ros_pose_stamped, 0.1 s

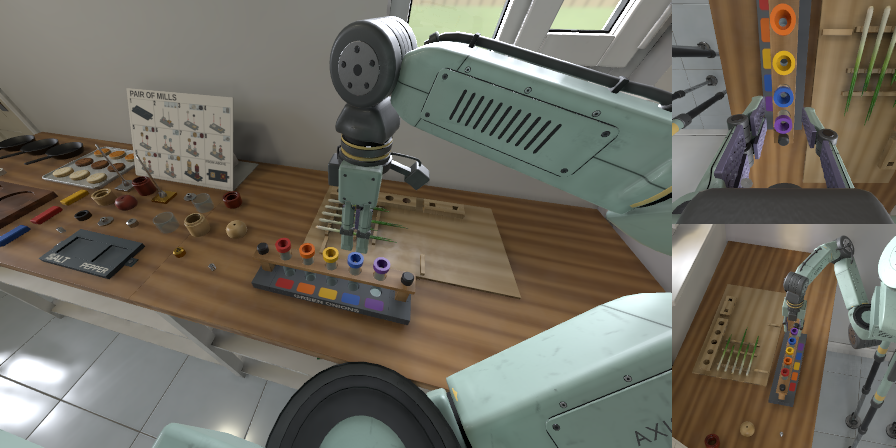R 511 53 205, 0 0 -100, 100 0 0, 41. Base. Camera 235 20 500, 68 18 -71, 25 -97 0
pose: {position: {x: 0.5110, y: 0.0526, z: 0.2054}, orientation: {x: -0.706, y: -0.709, z: 0.000, w: 0.000}}
gripper: {position: 0.0412}
base: {forward: 0.0000, left: 0.0000, turn_left: 0.000}

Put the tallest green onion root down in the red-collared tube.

pose: {position: {x: 0.5110, y: 0.0526, z: 0.2053}, orientation: {x: -0.706, y: -0.708, z: -0.001, w: 0.000}}
base: {forward: 0.0000, left: -0.0059, turn_left: 0.000}
